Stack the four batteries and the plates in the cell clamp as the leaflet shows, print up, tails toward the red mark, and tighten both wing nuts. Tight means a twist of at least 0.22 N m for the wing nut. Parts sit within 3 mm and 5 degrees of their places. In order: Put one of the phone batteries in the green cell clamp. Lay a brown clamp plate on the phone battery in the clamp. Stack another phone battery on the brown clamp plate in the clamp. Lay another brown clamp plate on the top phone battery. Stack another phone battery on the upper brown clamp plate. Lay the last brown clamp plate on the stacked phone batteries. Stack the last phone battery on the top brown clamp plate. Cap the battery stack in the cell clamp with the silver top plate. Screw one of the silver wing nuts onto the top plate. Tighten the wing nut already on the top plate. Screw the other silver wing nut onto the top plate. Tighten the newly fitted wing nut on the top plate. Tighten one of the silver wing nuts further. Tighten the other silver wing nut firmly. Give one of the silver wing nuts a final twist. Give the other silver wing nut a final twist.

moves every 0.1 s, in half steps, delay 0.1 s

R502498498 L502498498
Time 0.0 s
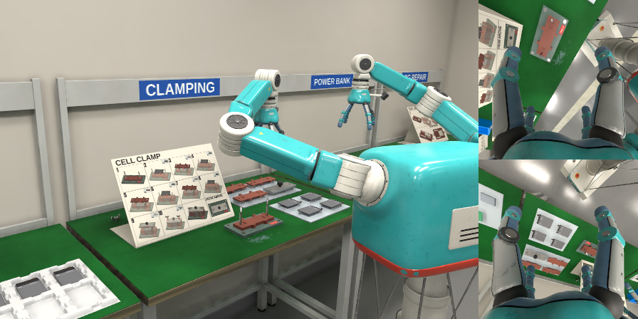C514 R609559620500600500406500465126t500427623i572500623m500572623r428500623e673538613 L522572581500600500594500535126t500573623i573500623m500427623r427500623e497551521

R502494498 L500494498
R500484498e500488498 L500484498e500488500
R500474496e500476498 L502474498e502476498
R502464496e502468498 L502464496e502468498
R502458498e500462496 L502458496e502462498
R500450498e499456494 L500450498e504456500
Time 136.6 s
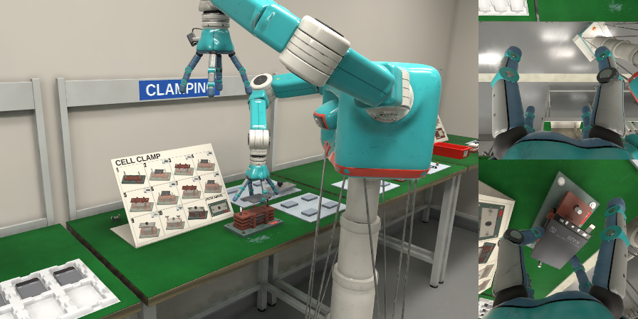C514 R516625596500600501545501411058t500464623i586500617m500536623r412500615e525532658 L485518477500600500508500600126t500573623i573500623m500427623r427500623e529497430

hold
hold
hold
hold
hold
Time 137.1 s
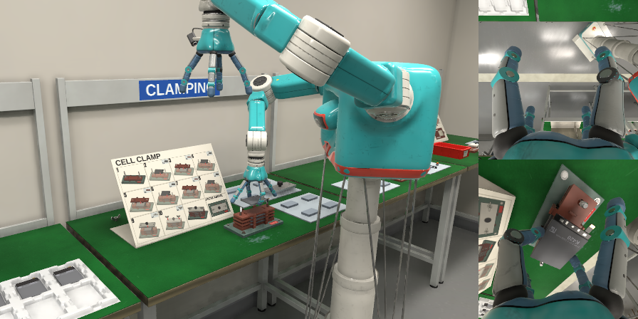C514 R515625595499600500545501411058t500464623i586500617m500536623r412500615e525533656 L485518477500600500508500600126t500573623i573500623m500427623r427500623e529497430

R502504502
R502514502502502502500
R502526500
R502532500500500500500
R504526500
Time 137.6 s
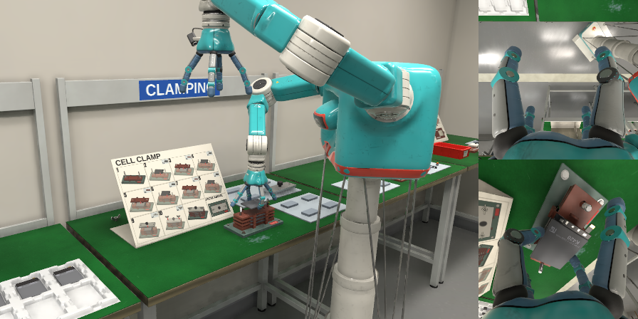C514 R515630596499600501545502410058t500464623i586500617m500536623r412500615e525536655 L485518477500600500508500600126t500573623i573500623m500427623r427500623e529497430

R502516500
R502506500
hold
hold
hold
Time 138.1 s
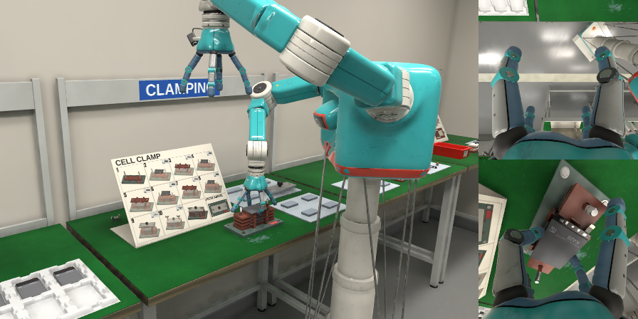C514 R515634596499600501545501411058t500464623i586500617m500536623r412500615e525539654 L485518477500600500508500600126t500573623i573500623m500427623r427500623e529497430

hold
R502500500
R502504502
R502506500
R500504500
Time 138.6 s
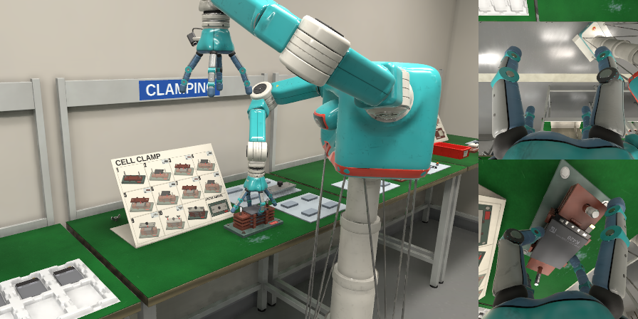C514 R515635596499600501545501411058t500464623i586500617m500536623r412500615e525540654 L485518477500600500508500600126t500573623i573500623m500427623r427500623e529497430

R502500500
hold
hold
hold
hold
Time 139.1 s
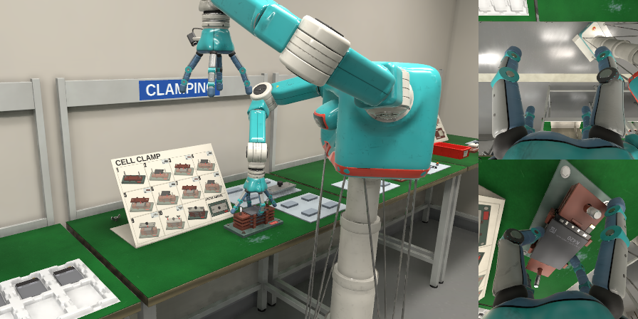C514 R515636596499600501545501411058t500465623i586500617m500536623r412500615e525540654 L485518477500600500508500600126t500573623i573500623m500427623r427500623e529497430

Rt500503499m500497499
Rt500501500m500500501
Rt500498500m500502500
Rt500497500m500503500
Rt500496500m500504500
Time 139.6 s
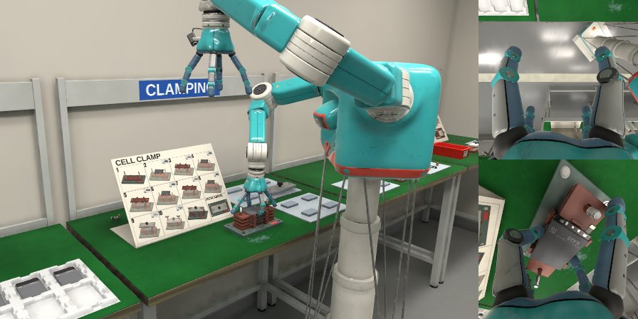C514 R515636596499600501545501411061t500463623i586500617m500537624r412500615e525540654 L485518477500600500508500600126t500573623i573500623m500427623r427500623e529497430

Rt500494500i503500498m500506500r498500498
Ri507500495r495500496
Ri507500494r496500497
Ri506500495
Rr496500497
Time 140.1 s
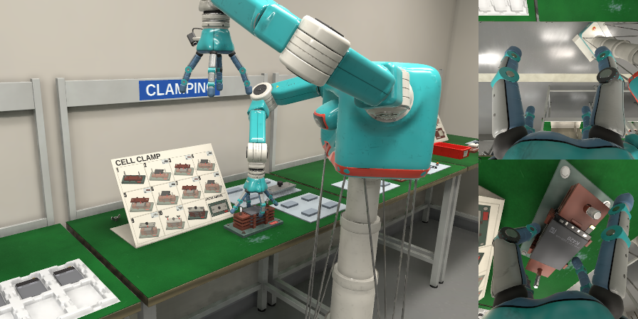C514 R515636596499600501545501411073t500457623i591500613m500543624r409500613e525541654 L485518477500600500508500600126t500573623i573500623m500427623r427500623e529497430

Ri506500495r496500497
Ri503500497
R500492500i503500497r497500497
R500482500
R502472500
R502466500i501500499e494474503
